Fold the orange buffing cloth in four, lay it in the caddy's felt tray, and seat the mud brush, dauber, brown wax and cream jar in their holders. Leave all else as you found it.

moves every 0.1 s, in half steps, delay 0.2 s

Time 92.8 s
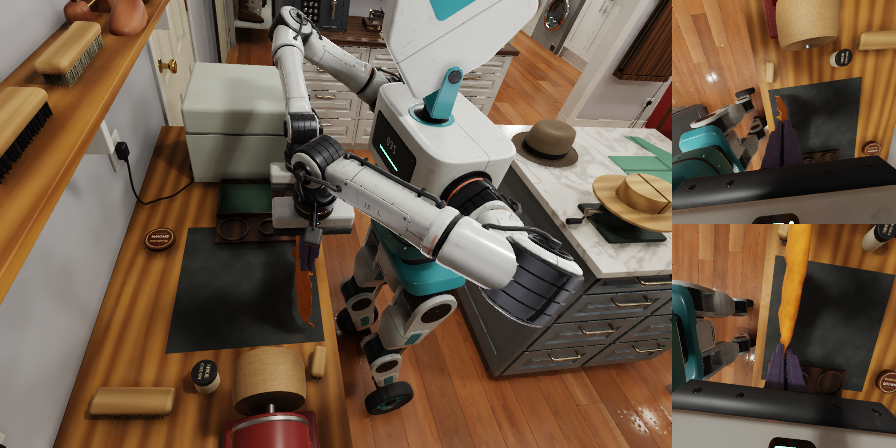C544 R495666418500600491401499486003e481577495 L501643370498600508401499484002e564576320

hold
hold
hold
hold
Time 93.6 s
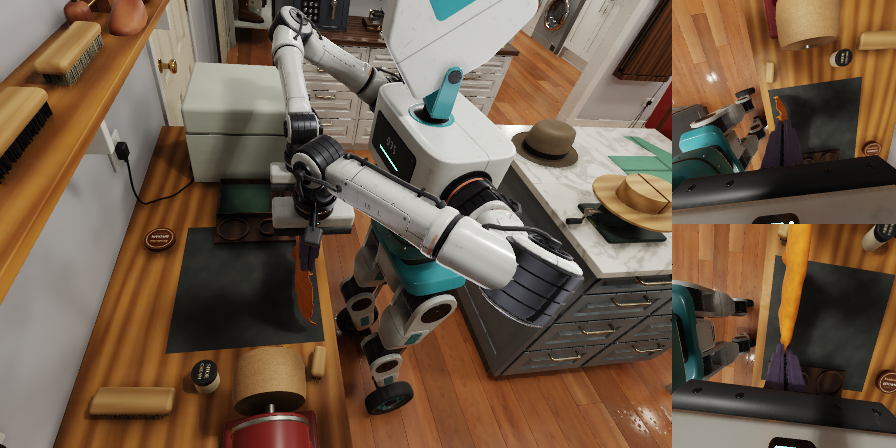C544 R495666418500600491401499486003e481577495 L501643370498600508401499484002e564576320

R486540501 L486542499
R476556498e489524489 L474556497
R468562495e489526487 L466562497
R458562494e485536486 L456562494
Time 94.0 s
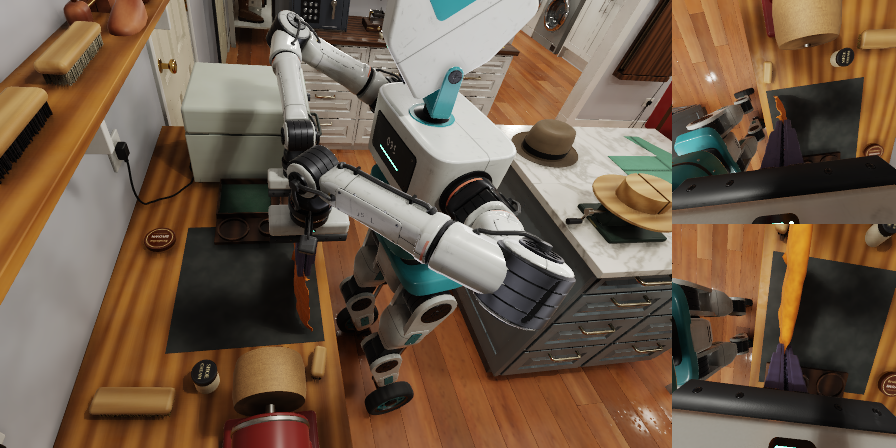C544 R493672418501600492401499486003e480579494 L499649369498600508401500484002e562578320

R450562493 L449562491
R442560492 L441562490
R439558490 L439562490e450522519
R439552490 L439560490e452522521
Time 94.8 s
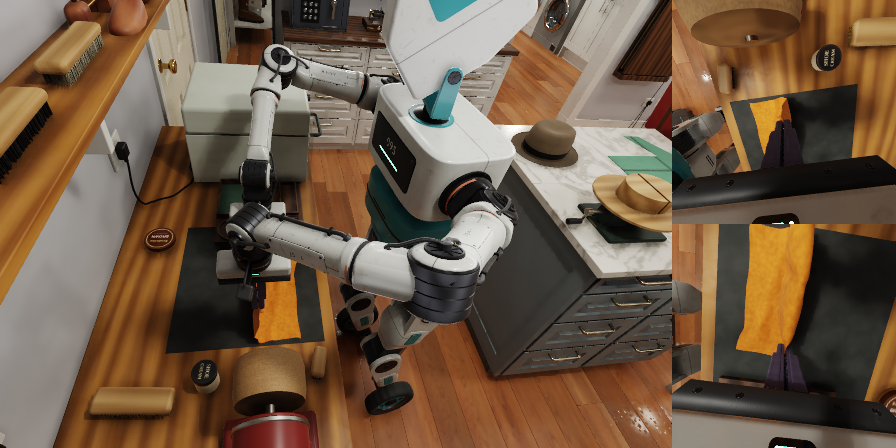C544 R470697414501600492401500486003e474597488 L475676366499600508401500484002e542588325

R478514498 L441554488
R488506499 L443554490
R496500500 L442554492
R498498500 L444550494
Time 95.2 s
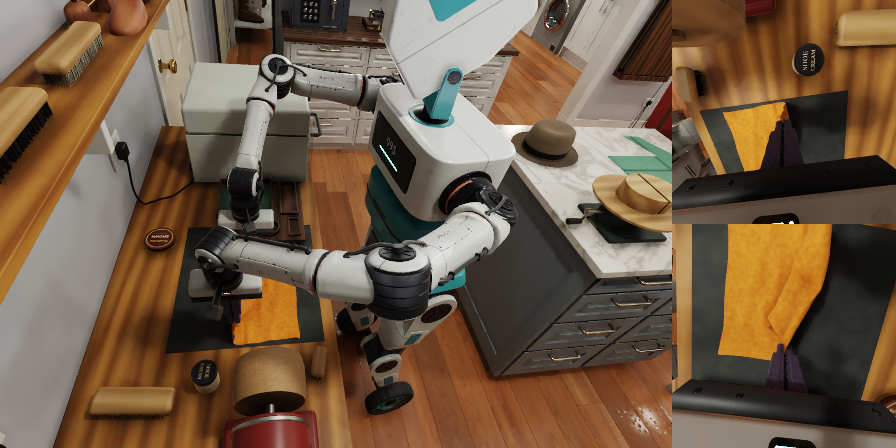C544 R464702414501600491401499486003e473602486 L461690363499600508401500484002e529599333

L450542495
R498500500 L458532494e470528535
R498500500 L464524494
L474516497
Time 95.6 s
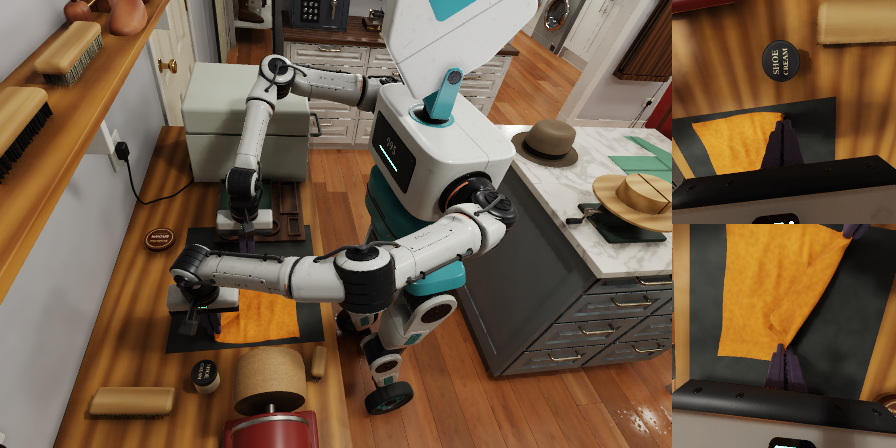C544 R464702413500600491401499486003e473602486 L450699362499600509401500484002e521608341

R498500500500500500515 L484510498500500502508
R498500502500500500507 L492504497
L498502498
hold
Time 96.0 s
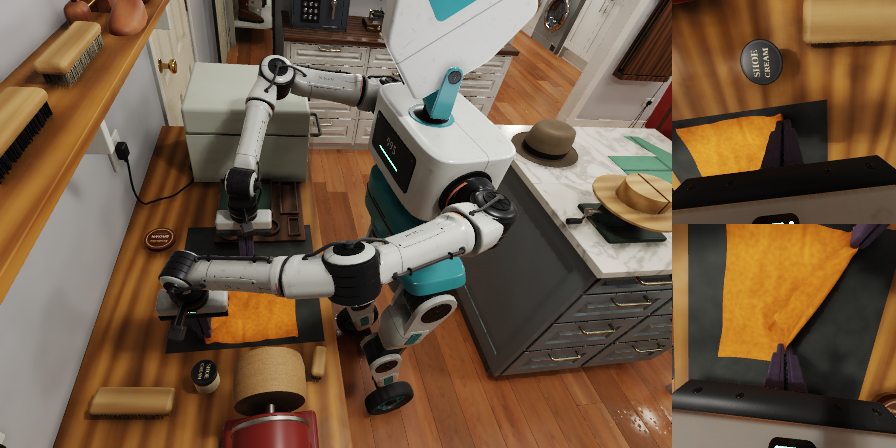C544 R463702414500600491401499486011e473602486 L446702362498600509401500484002e519612345

hold
hold
R500498498500500500515 L500500500500500500514
L500498500
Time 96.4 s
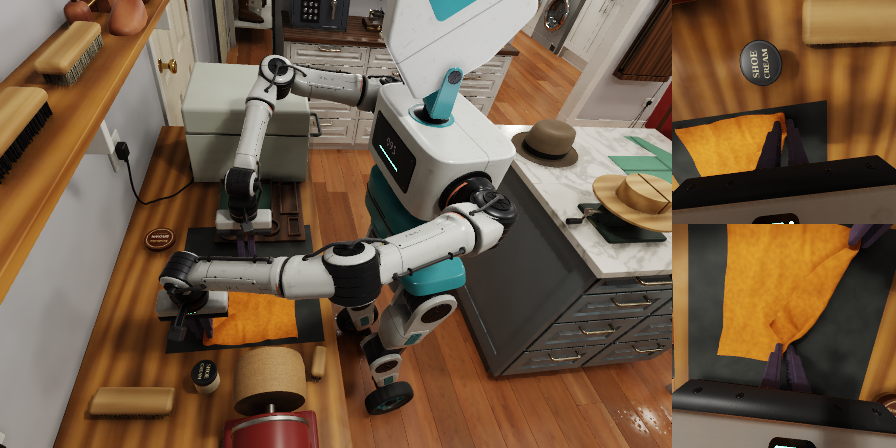C544 R463702414500600491401499486009e473602487 L446702362498600508401499484010e519611344

R500494500 L500492500
R500482500 L498472500
R500470498 L500450500
R502456498 L514430503
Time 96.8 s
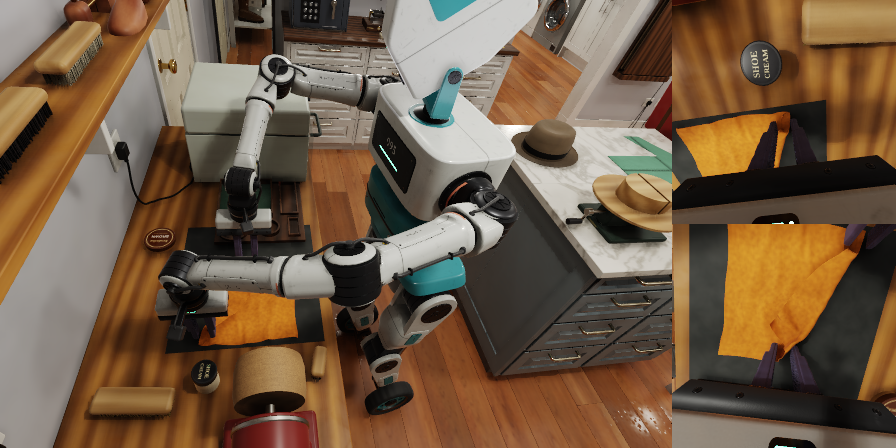C544 R463700414500600492401499486024e473602487 L446701362498600508401499484024e519611344

R504448502 L535424508500500500504e529438469
R521452508 L571446511
R541462514498500500505 L601476514500500498500
R557480518e506468521 L619494516
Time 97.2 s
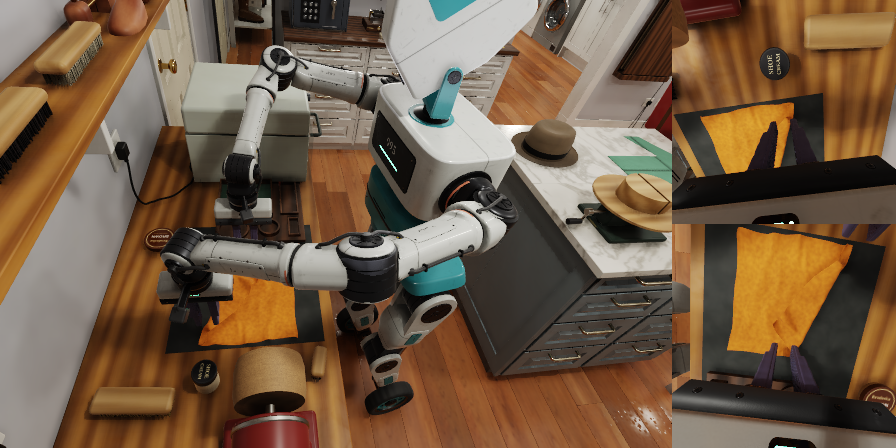C544 R465690414500600491401499486024e474595489 L454685363497600508401498484024e526598337

R566500521500500500503e507474515 L623498518
R566512521e505482511 L621500520
R560514520500500498500e503490508 L613502519
R553510517e501492508 L599506516
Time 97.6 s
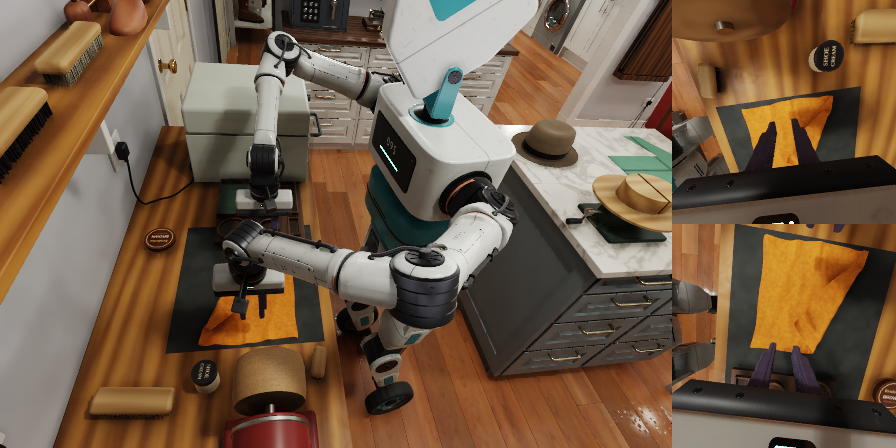C544 R479688418500600490401498485029e475590493 L480684367497600508401498484028e542591324

R547508517e501492506 L583514512
R539506514e504492504 L557528510e522516480
R531506511e502494502 L534540505e507524489
R518504506e500498502 L514532501
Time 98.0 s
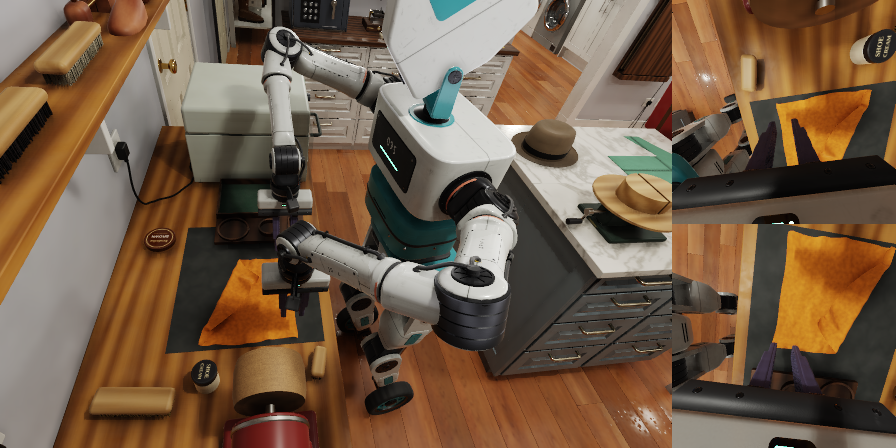C544 R488690422500600490401499486027e476588494 L497686370497600508401499484028e551590319

R506502503498498500504e500500504
Re500500504
R500500500500500500500
L500500500
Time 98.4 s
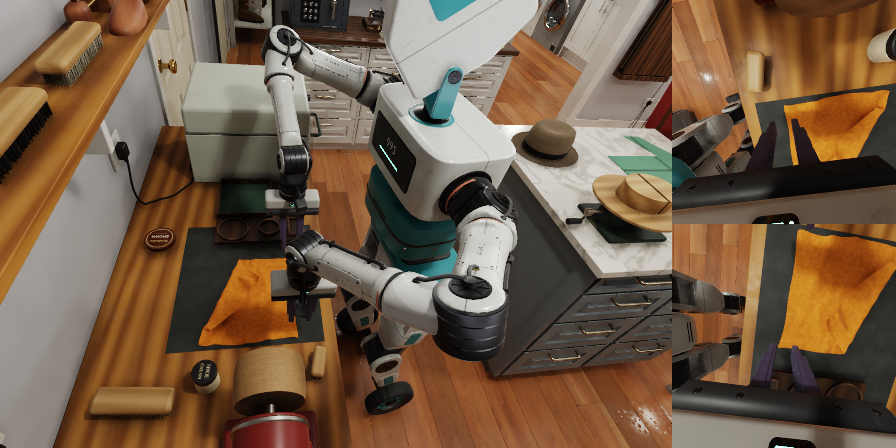C544 R491691423500599489401499485027e476588495 L499691370498600508401500484028e552593317

R500500500500500500504
R500500500500500500504
R500500500500500500504
R500500500500500500497
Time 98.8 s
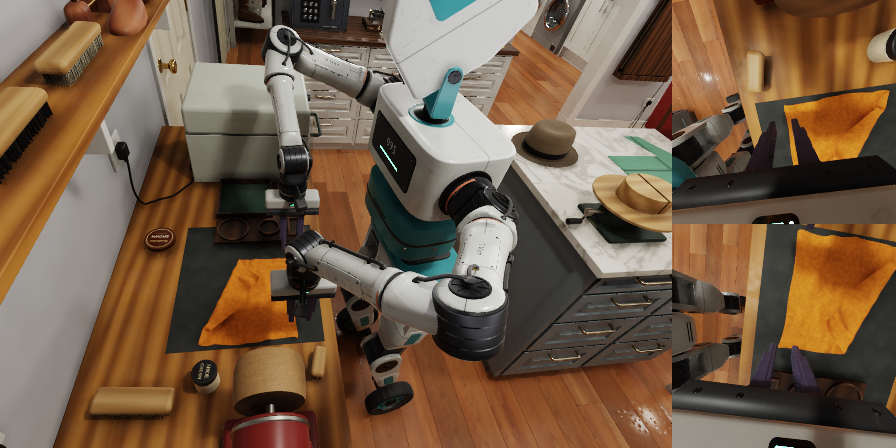C544 R491691423500599489401499485032e476587495 L499691370498600508401500484028e552593317

hold
hold
hold
hold
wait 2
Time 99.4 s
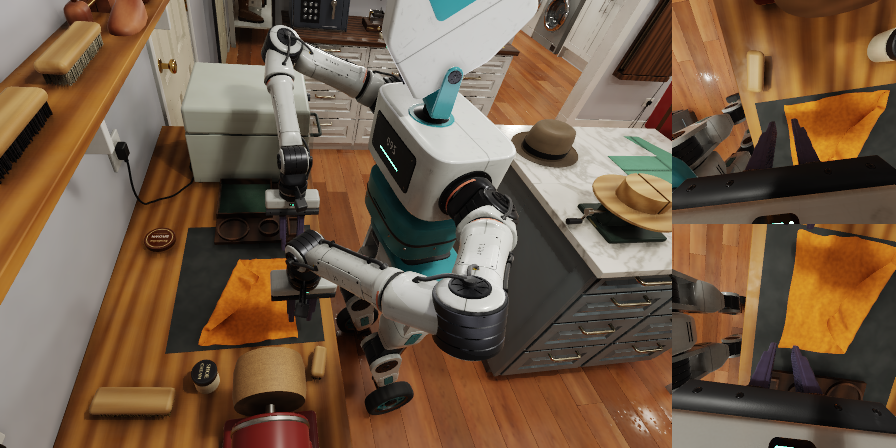C544 R491691423500599489401499485029e476587495 L499691370498600508401500484028e552593317

R491522493 L484520494e490524499
R483544486 L469540489e480540500
R485556486 L473552489
R491554493 L482550494
R498542496500500500500 L494542499
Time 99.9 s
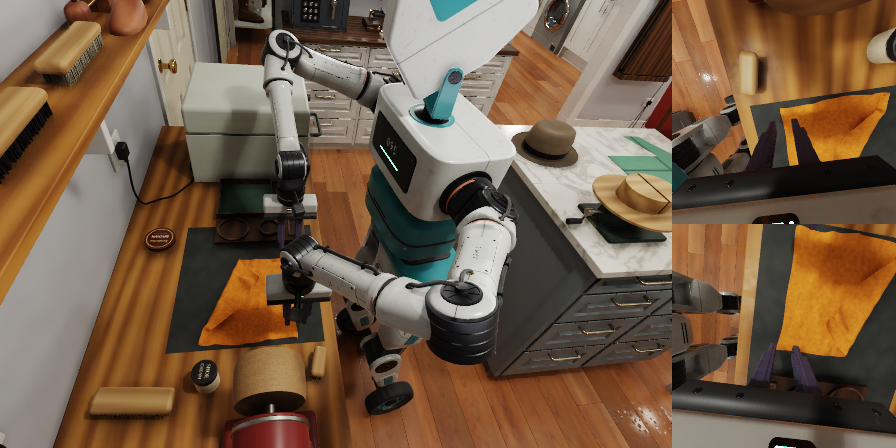C544 R489697421501599490401499485029e475593491 L495697369499600508401500484028e548599318

R500528498500500500493 L500532500500500502493
R500514500 L500518500
R500506502500500500490 L500504498500500500487
R500506500500500500494 L500504498
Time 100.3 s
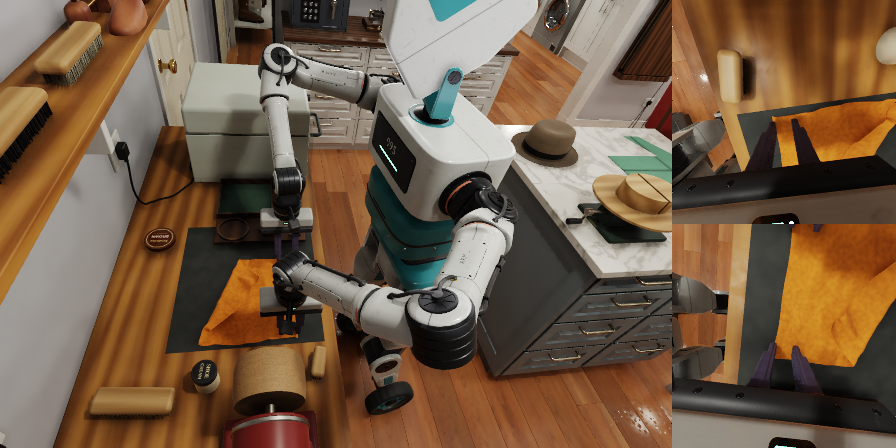C544 R488705420501599490401499485027e474597489 L494705368498600508401499484028e546603318

R500506500500500500492 L500506500500500500495
R500506502
R500506504500500500497 L502504498
hold
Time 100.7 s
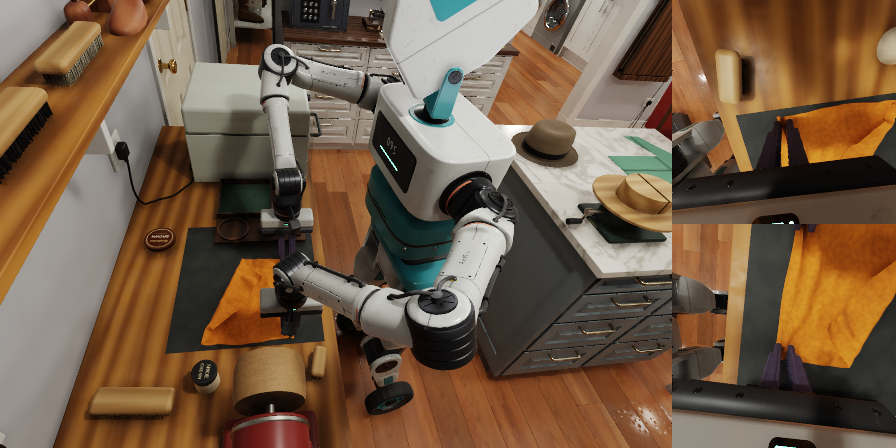C544 R488705420500599490401499485011e474597489 L494705368498600508401499484010e546603318

R500506502500500498504
R500506502500500498495 L502506498500500498495
L502506498500500498495
hold
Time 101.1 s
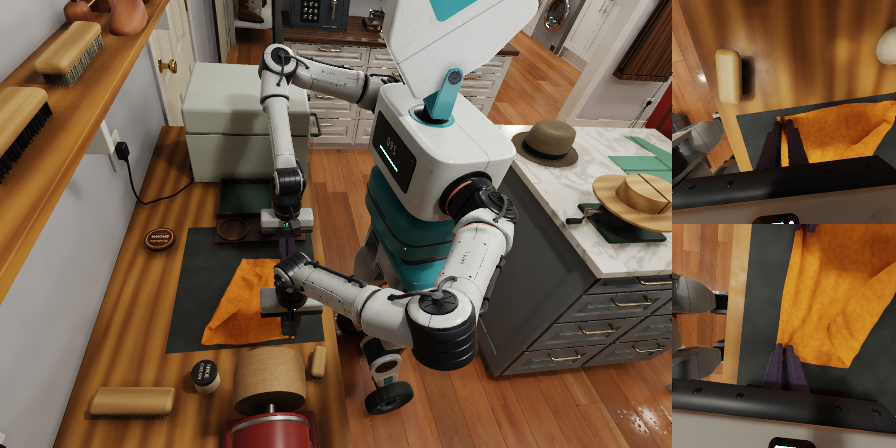C544 R488705420501599489401499485007e474597489 L494705368498600508401499485003e546603318

hold
hold
R500506502502500500500
hold
hold
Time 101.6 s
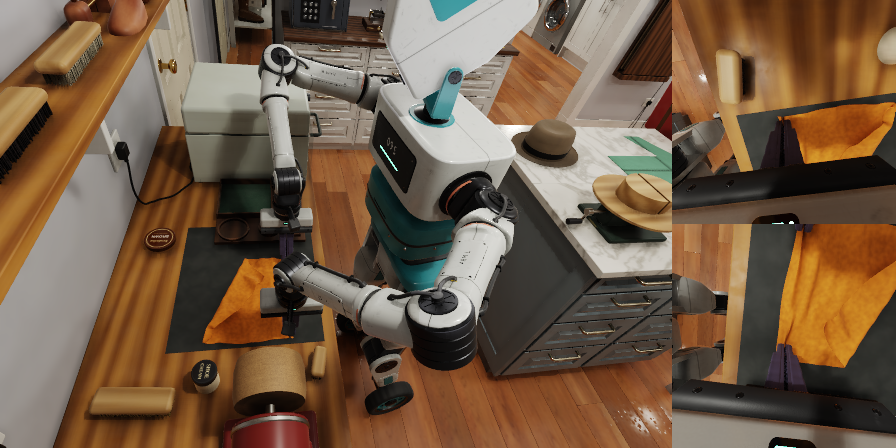C544 R488704420501599489401499485002e474597490 L494705368498600508401499485003e546603318

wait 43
R502504504 L502502498
R502500504 L502500498
R500494504 L500492498
R500484502 L500484498
R500472502 L500472498
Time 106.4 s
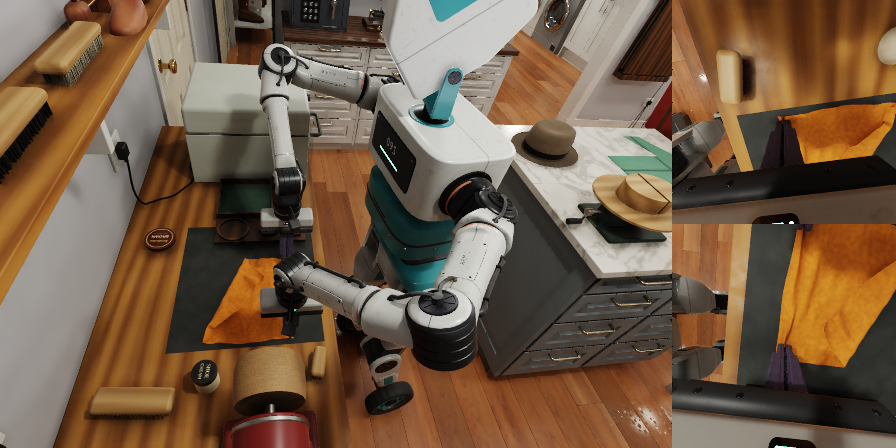C544 R488704420501599489401499485002e474596489 L494705368498600508401500485003e546603318

R500468502e505476507 L502468500
R500480502 L502480500
R500494500 L500494500
R500500500
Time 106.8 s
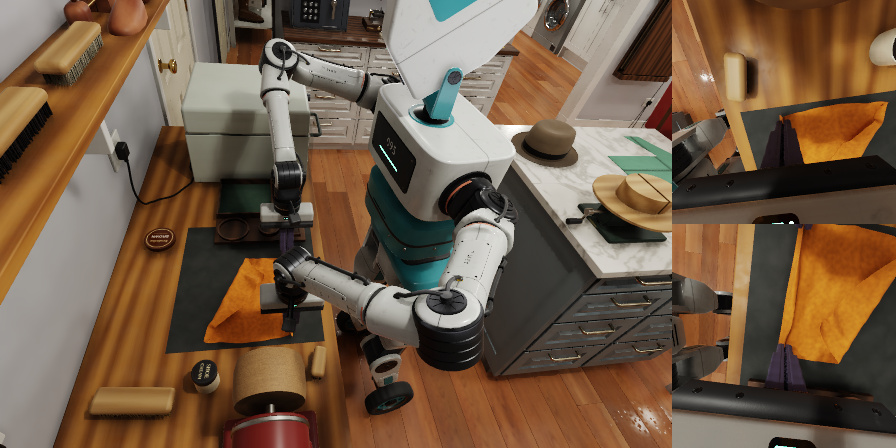C544 R488699421501599489401499485002e475592491 L494699368498600508401499485003e548600317

hold
hold
R488480501 L488480499
R474458501 L472456499
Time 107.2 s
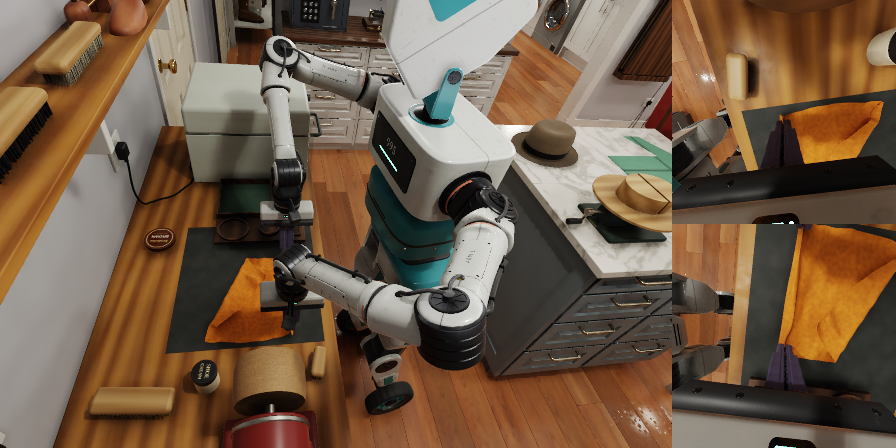C544 R488698421501599490401499485002e475592491 L494699368498600508401500485003e548600318

R462438500 L462438500e489472513
R458430502 L458428500e488468515
R456424500 L458422498e488468517
R458424500 L460420500e488468519
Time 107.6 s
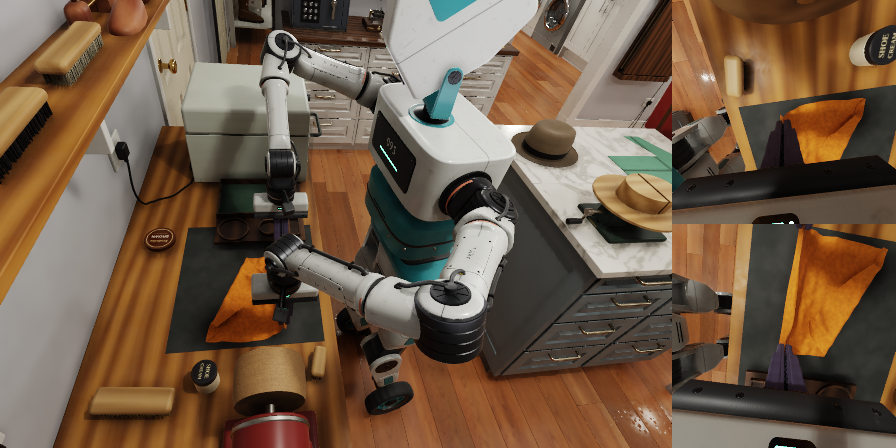C544 R483690421501599490401499485002e475589495 L489691368498600509401500485003e547597319

R460424500 L460422500
R462424500 L462422500
R464422500 L466420501
R466424501 L468418501
